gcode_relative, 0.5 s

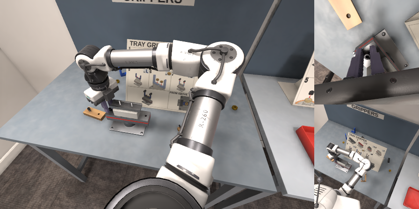R 651 167 82, 0 0 -100, 76 -65 0, 14. Base. Camera 248 -5 528, 68 -5 -74, -7 -100 0

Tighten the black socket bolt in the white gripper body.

G91 G1 X-0.5 Y0.0 Z0.0 A0.0 B0.0 C0.3 S18.0
